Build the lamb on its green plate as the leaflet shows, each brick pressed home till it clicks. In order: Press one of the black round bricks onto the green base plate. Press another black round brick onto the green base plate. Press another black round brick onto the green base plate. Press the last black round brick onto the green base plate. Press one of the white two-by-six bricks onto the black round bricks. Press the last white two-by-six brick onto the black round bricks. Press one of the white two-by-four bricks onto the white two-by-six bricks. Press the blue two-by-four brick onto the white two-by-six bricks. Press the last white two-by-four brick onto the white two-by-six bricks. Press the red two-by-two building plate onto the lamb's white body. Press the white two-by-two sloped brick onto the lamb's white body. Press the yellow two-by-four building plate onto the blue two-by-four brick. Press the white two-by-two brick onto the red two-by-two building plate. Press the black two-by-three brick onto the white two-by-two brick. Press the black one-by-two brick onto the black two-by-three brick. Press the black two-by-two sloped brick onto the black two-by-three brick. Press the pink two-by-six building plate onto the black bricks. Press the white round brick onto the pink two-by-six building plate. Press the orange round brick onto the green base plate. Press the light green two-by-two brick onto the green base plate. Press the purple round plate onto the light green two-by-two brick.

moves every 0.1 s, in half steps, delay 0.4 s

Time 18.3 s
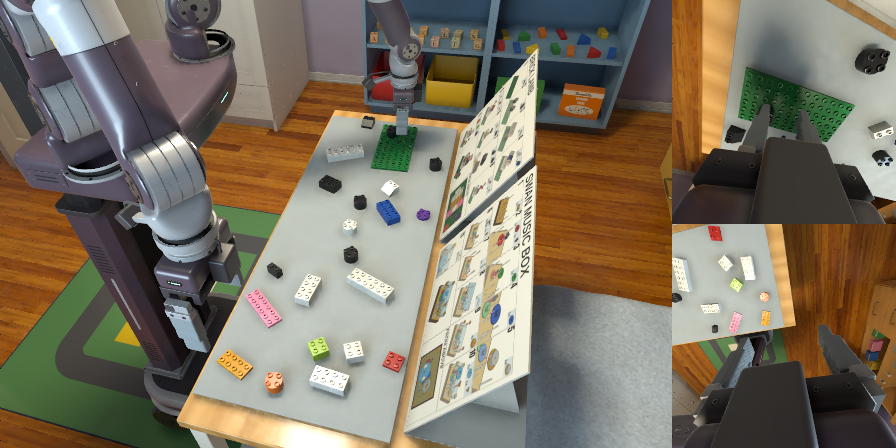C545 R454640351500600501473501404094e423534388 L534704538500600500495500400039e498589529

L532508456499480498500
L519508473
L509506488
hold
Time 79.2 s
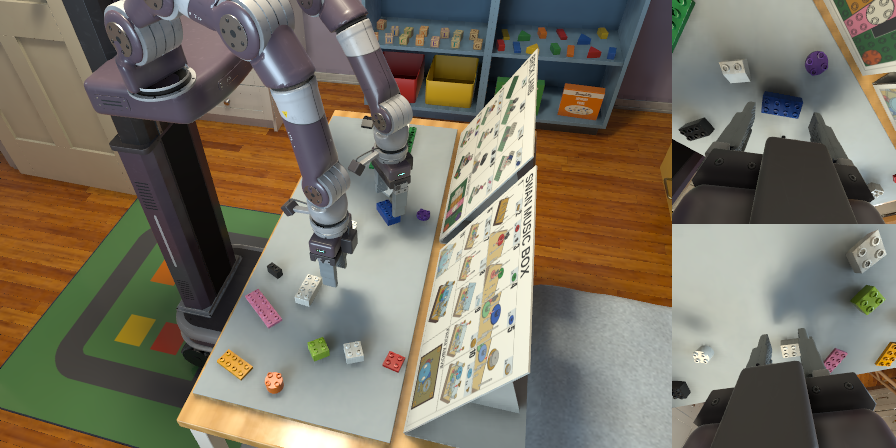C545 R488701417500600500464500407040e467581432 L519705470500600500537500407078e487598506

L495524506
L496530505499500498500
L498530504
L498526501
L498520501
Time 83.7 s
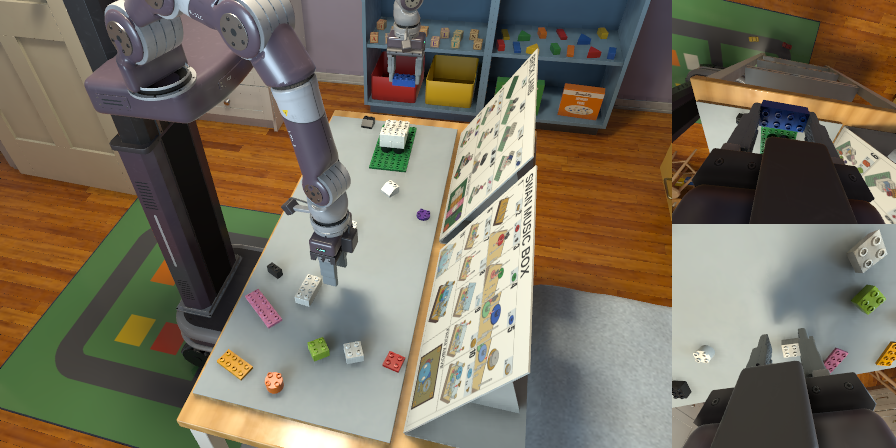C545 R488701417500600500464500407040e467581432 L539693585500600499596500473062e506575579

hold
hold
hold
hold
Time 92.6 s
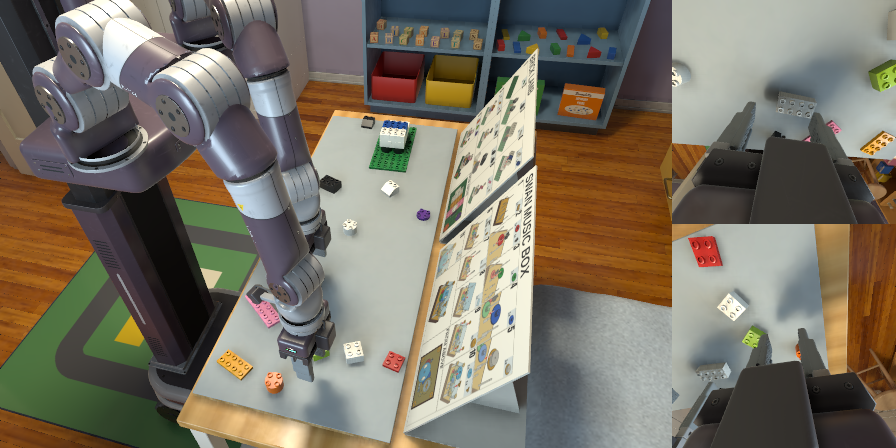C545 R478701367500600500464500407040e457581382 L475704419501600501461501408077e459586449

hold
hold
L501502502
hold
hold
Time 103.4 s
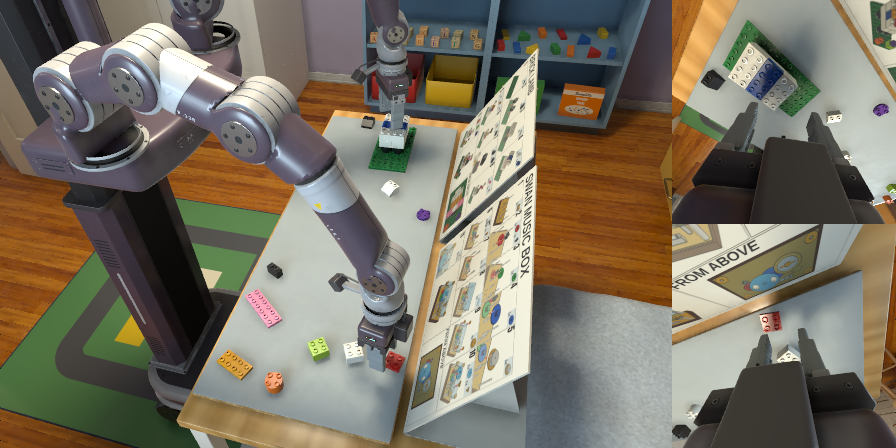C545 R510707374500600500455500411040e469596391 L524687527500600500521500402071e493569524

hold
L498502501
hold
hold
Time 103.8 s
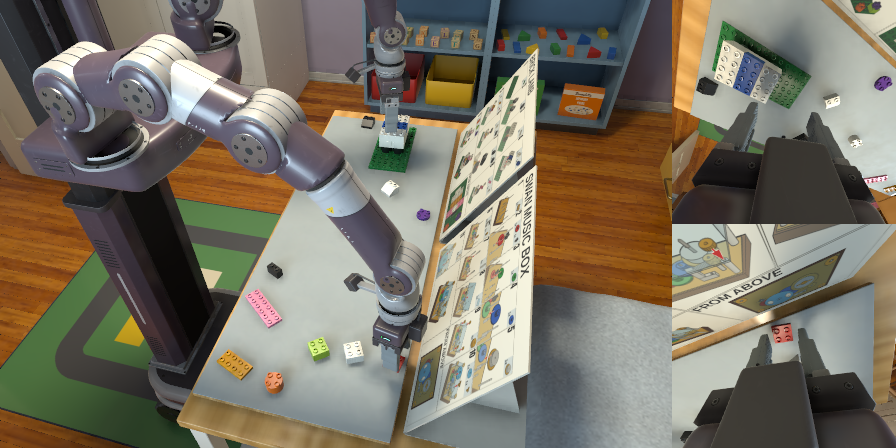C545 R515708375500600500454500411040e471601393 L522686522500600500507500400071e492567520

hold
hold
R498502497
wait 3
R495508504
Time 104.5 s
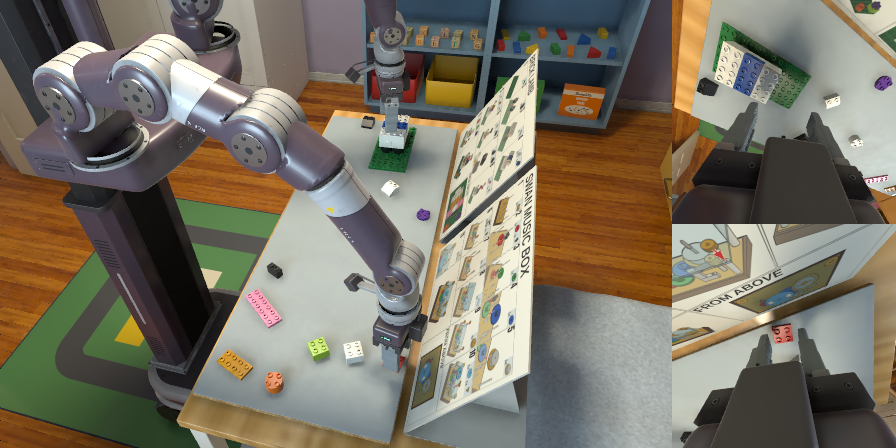C545 R515708375500600500454500411040e471601393 L523686522500600500507500400071e492567520

R492516509500502500500
R493524508501504502500
R495526504
R498522501
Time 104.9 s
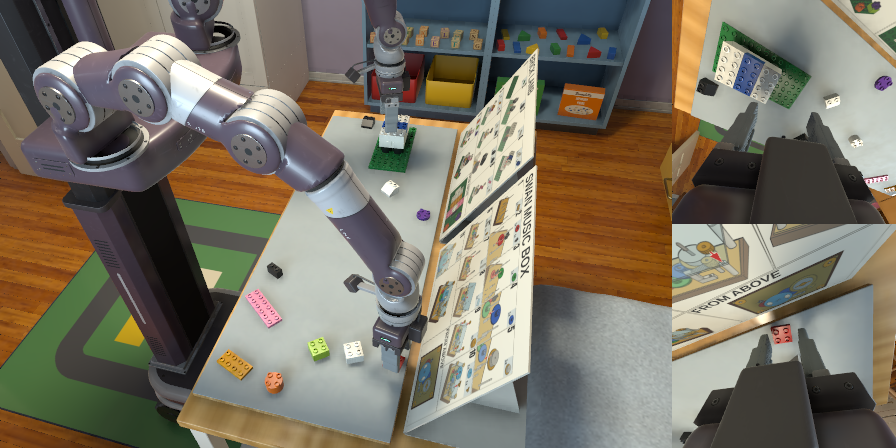C545 R515708374500600500454500411040e471601393 L523686522500600500507500400071e492567520

R498516501
hold
hold
hold
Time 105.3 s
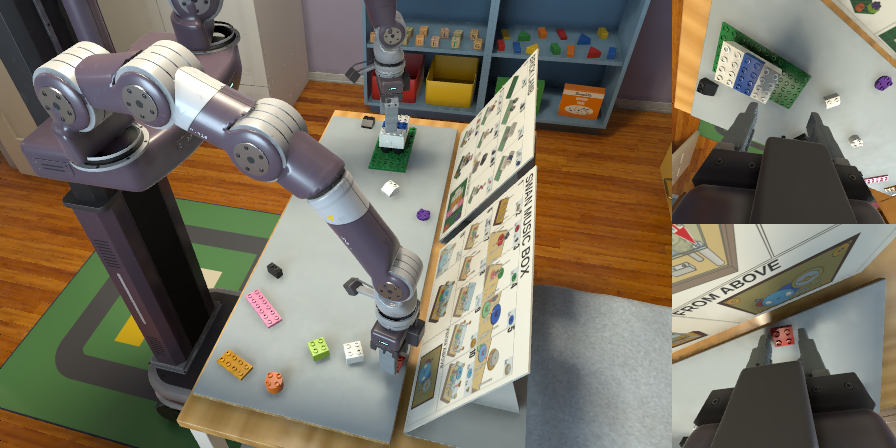C545 R514713376499600500452500412040e471605393 L523686522500600500507500400071e492567520

R497502500502500499460
hold
R497502500500500500500
R498502501
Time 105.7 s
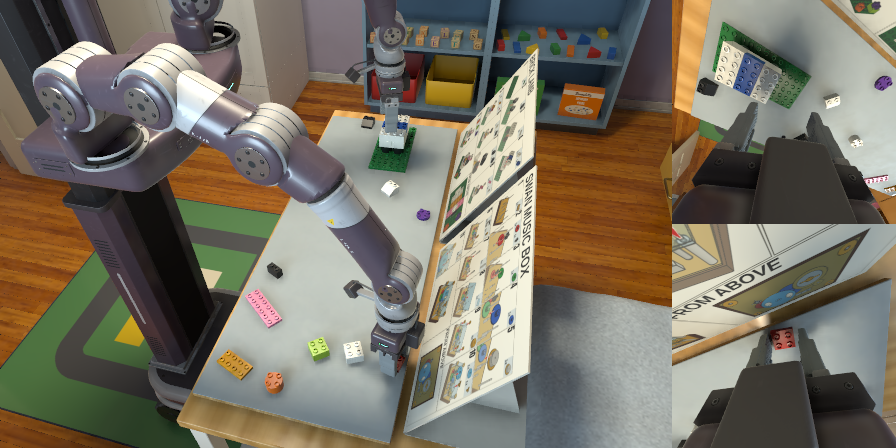C545 R514714376499600500452500412040e471607393 L522686522500600500507500400071e492567520

hold
hold
R498494504
R499480511
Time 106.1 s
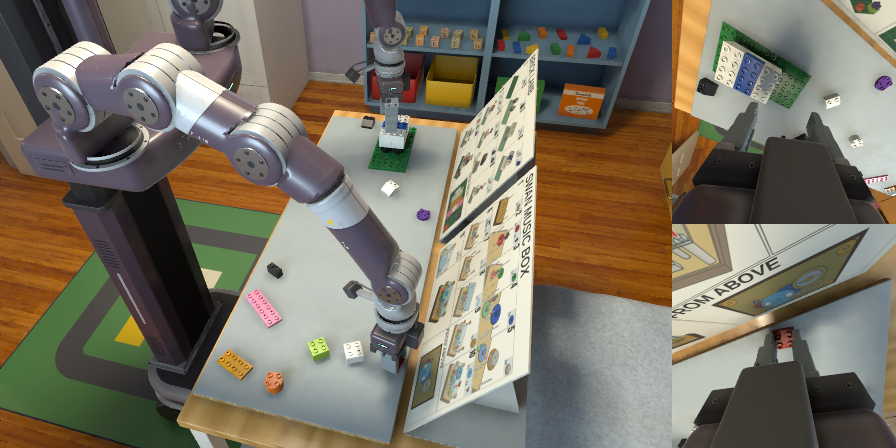C545 R514714376500600501453500412025e470607393 L522686522500600500507500400071e492567520

R500468540500498500500
R502466584500494500500
R500468621500492500500
R502470637500492500500
R501472643503490500500
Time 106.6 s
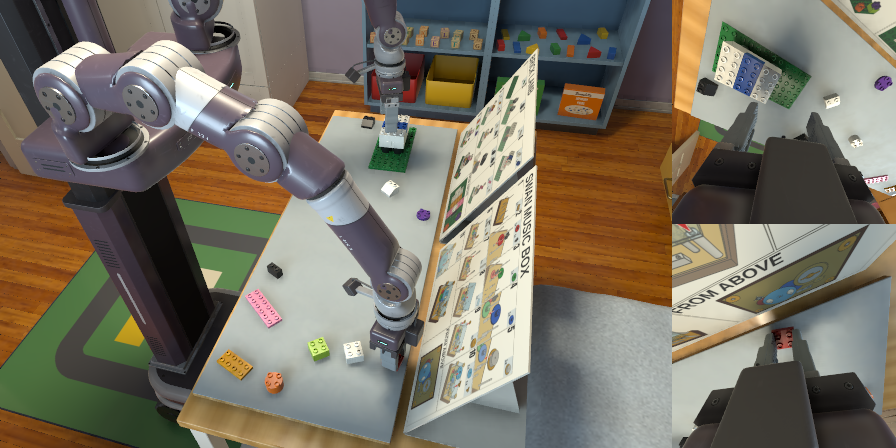C545 R514712377500600500452500412025e471604394 L523686522500600500507500400071e492567520

R500474641503488500500
R501474640503488500500
R501474640503488500500
R501474643502488499500
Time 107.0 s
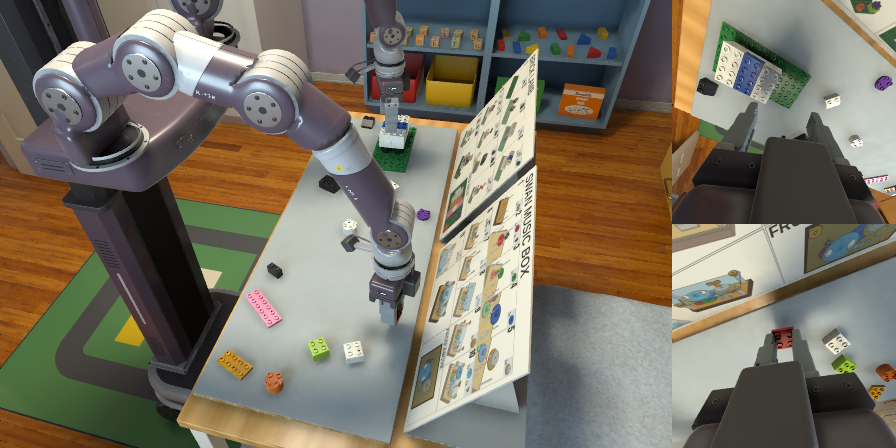C545 R514704403500600499458499409025e474591412 L522686522500600500507500400071e492567520

R501476643502488499500
R501476643503490500500
R503476642503490500500
R501478630502492499500
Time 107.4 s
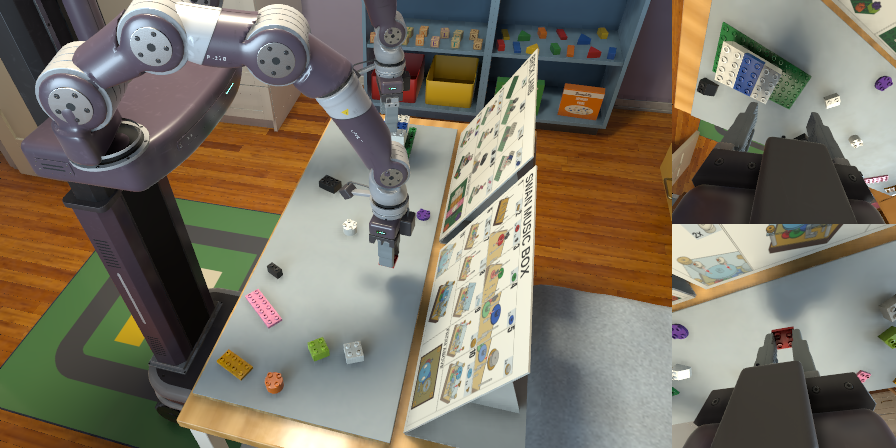C545 R515699429500600500465500407025e474586427 L523686522500600500507500400071e492567520

R499484611500494500500
R500488586502496499500
R501494557503496500500
R500498530
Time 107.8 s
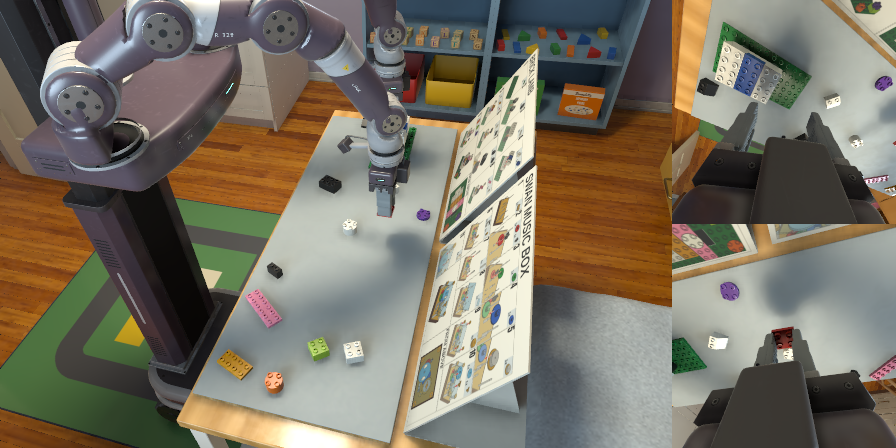C545 R515694459500600500472500404025e472585445 L523686522500600500507500400071e492567520

R500500510
hold
R497502500
hold
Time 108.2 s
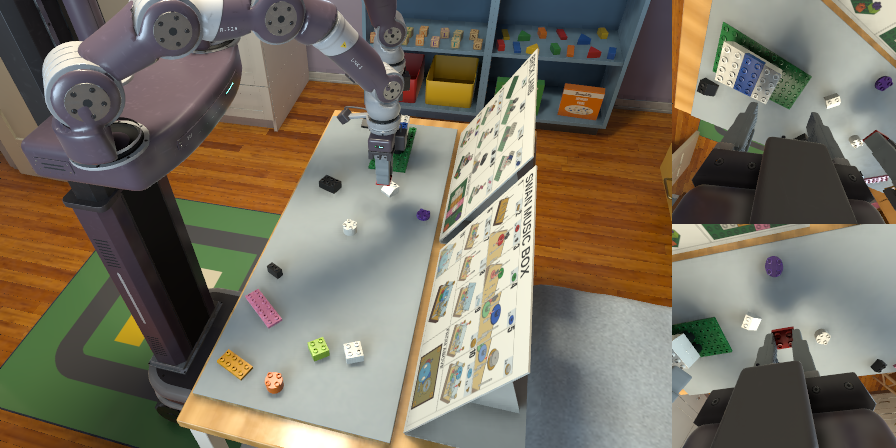C545 R515691478500600500476500403025e469588456 L523686522500600500507500400071e492567520

hold
hold
B499507500
B498518500
B496531499
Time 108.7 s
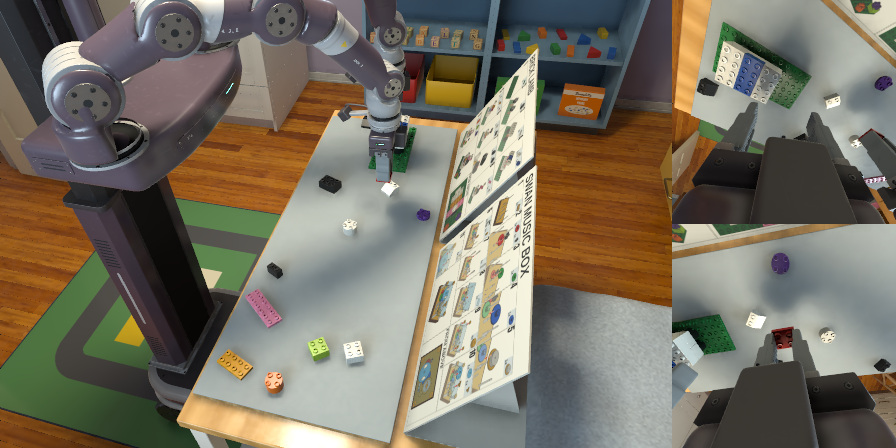C545 R515691479500600500476500403025e469588456 L523686522500600500507500400071e492567520

B495541499
B494551499
B493556499
B492559498
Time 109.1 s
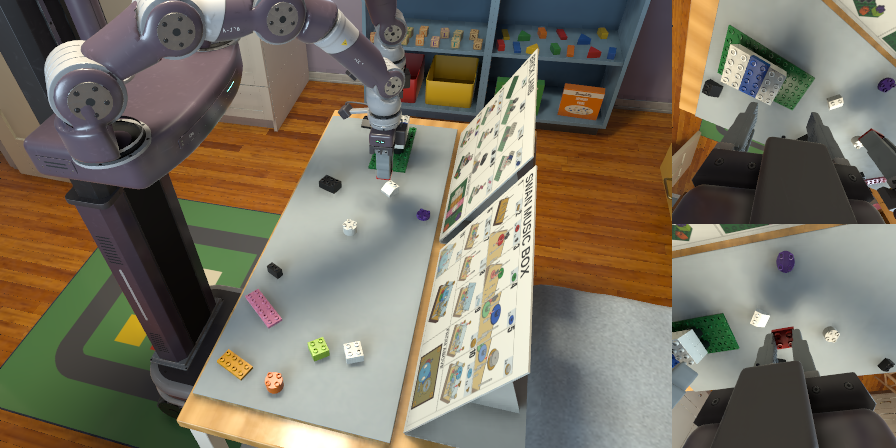C545 R516691483500600501476501403025e470588460 L523686526500600500507500400071e492567523

B493558498
L496500495500500500500 B493555499
B494548499
B495539499
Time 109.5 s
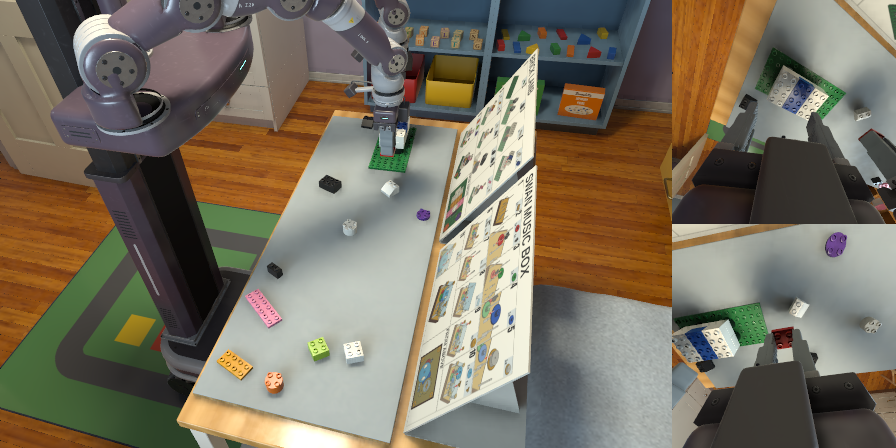C545 R519691505500600500476500403025e473588480 L527686548500600500507500400071e496567543

B497528499
B498514500
hold
hold
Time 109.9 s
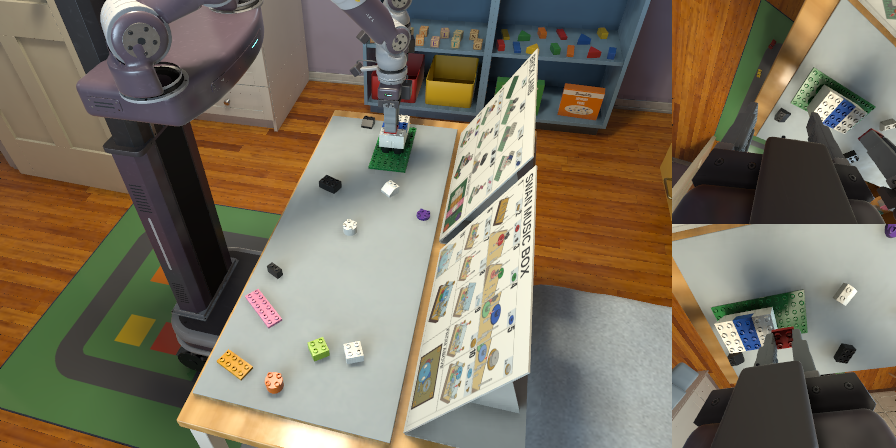C545 R523691527500600500475500403025e476588502 L531686570500600499506499400071e499567565

hold
hold
hold
hold
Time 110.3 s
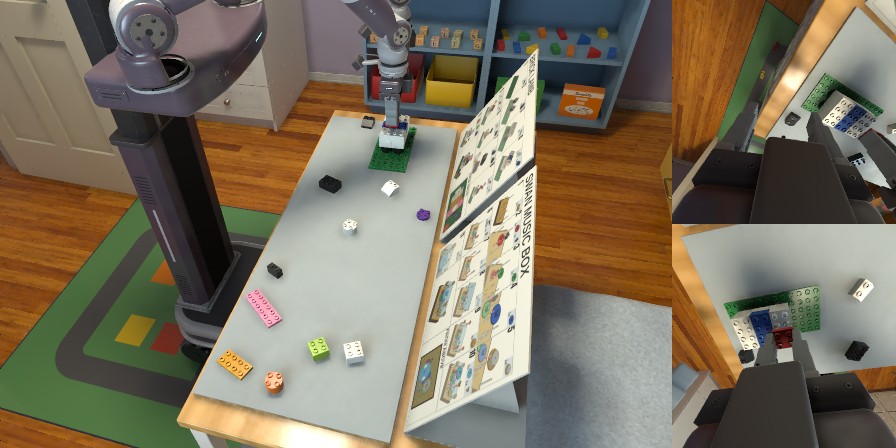C545 R524691532500600500475500403025e477587509 L531686574500600500506500400071e501567573

hold
hold
hold
hold
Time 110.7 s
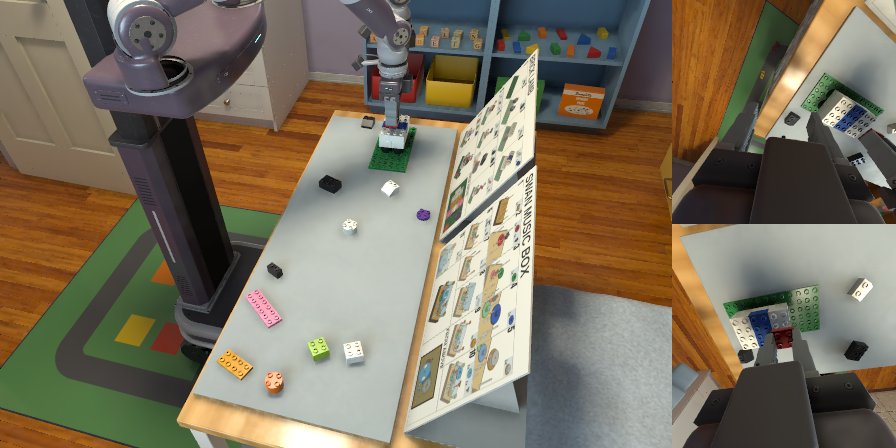C545 R524691532500600500475500403025e477588510 L531686575500600499506499400071e501567573

R500514503
R502526503500502500500
R502530503
R500524500
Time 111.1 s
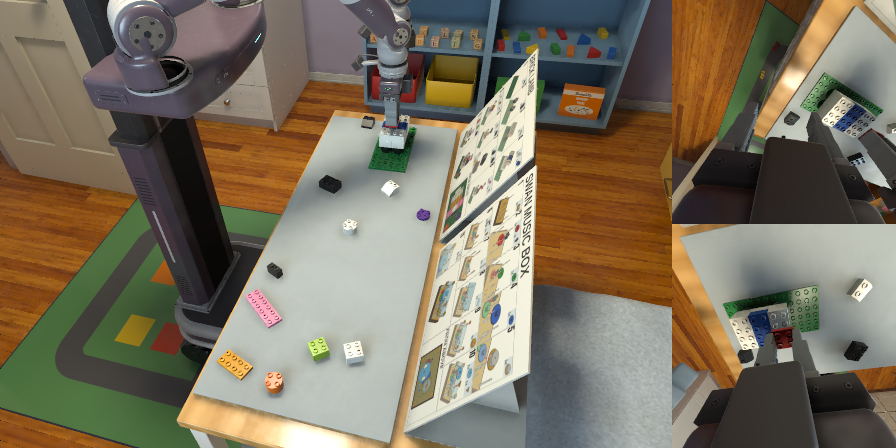C545 R524691532500600500475500403025e477588510 L531686574500600500506500400071e501567573

R496516498
hold
hold
hold
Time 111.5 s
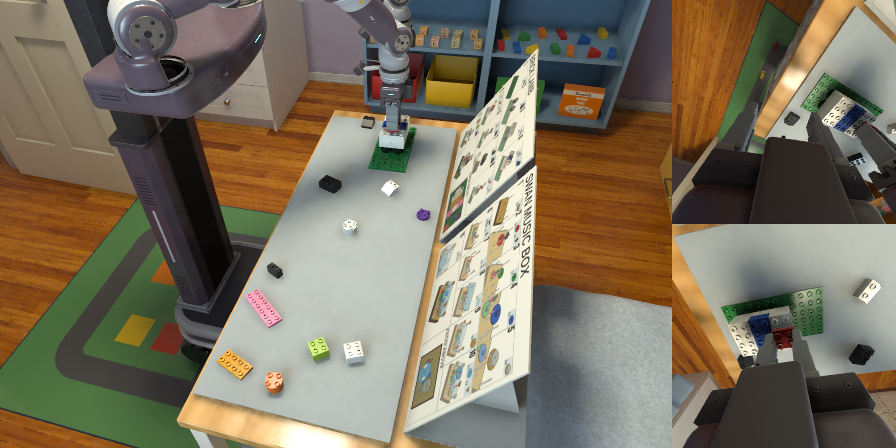C545 R524696533500600500474500403025e478592510 L531686575500600500506500400071e501567573

hold
R500502500
R500502503
R498502504
R495504504
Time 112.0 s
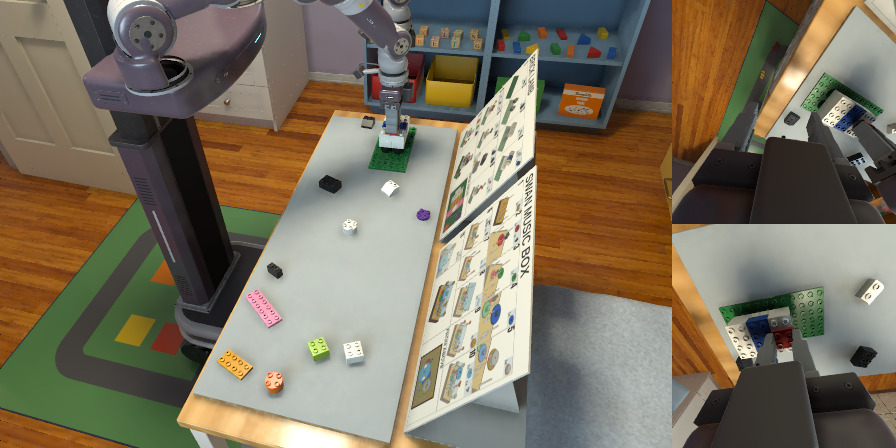C545 R524697532500600500474500403025e478594510 L531686575500600500506500400071e501567573

R493504500
R493504498
R495504496
R496504495
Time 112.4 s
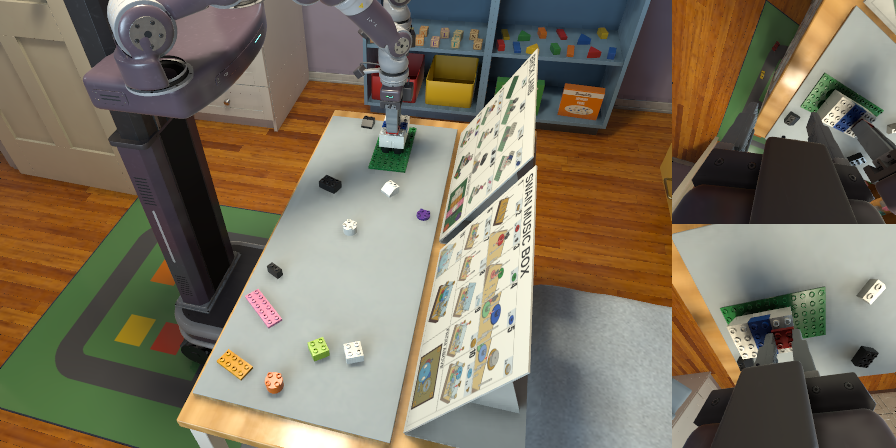C545 R524697533500600500474500403025e478594511 L531686574500600500506500400071e501567573

R498504497
R499506498
R499514498
R499522498
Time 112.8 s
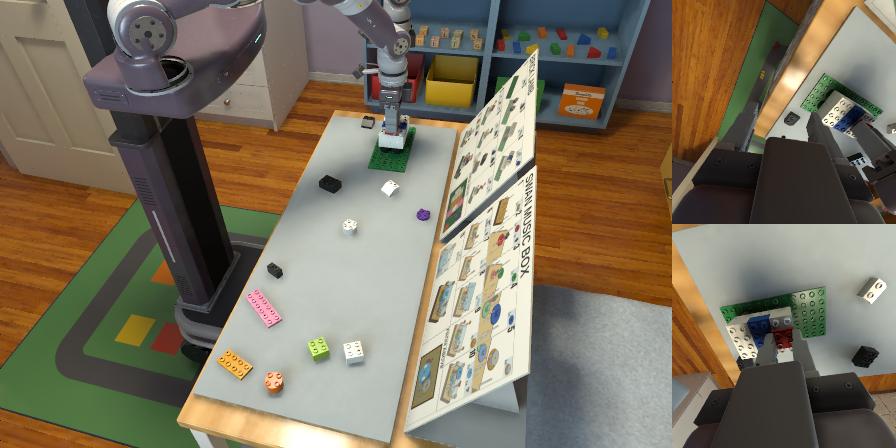C545 R524697533500600500474500403025e478594510 L531686575500600500506500400071e501567573

R499526498
R499526498
hold
hold
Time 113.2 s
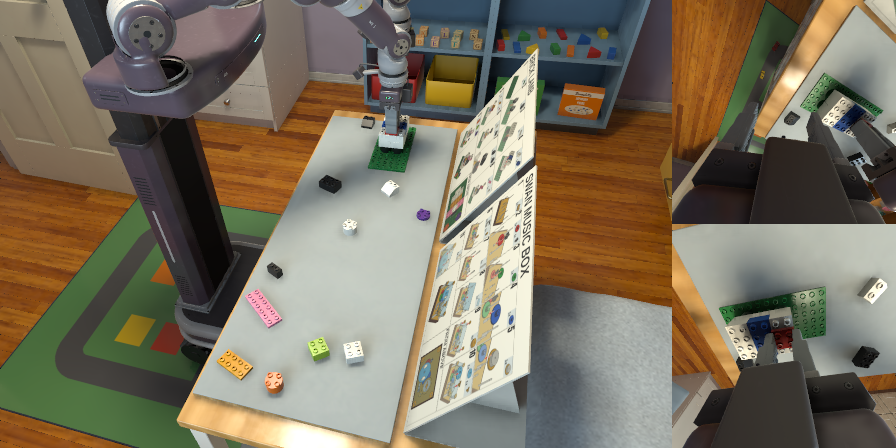C545 R524698533500600500474500403025e478595510 L531686574500600500506500400071e501567573

R498514497
R496504498
R496502498
hold
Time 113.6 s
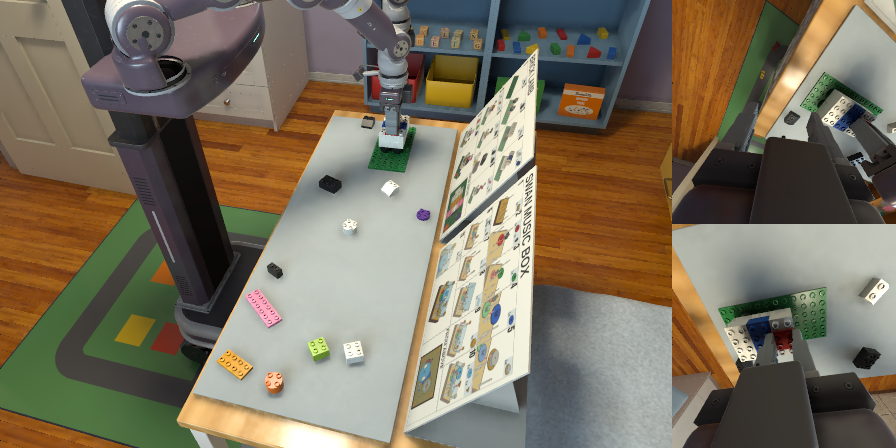C545 R524699533500600500474500403025e478596510 L531686574500600500506500400071e501567573

hold
hold
R498502497500500500540 L497500500500500500474
R498502497500500500540
